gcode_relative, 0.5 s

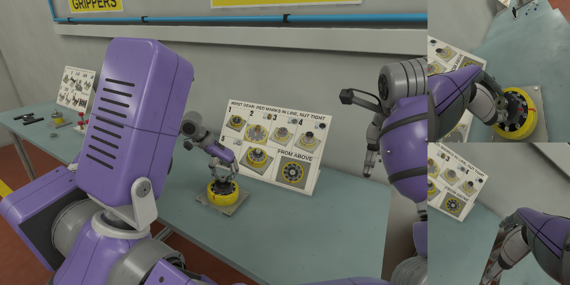R 527 -339 1170, 0 0 -100, 100 0 0, 96, tips 15 -12 123, 21 106 124, 4 106 125, -13 107 122. L 529 61 953, 0 1 -100, -51 86 1, 28, tips 16 -26 124, 24 -69 125, 6 -68 125, -10 -42 57. Base. Camera -48 -334 1463, 71 53 -47, 59 -81 -2

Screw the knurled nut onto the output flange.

T2 G91 G1 X-0.1 Y0.9 Z0.0 A0.3 B0.3 C57.0 S26.5
T2 M100 (thumb) 0.9 -0.4 0.1
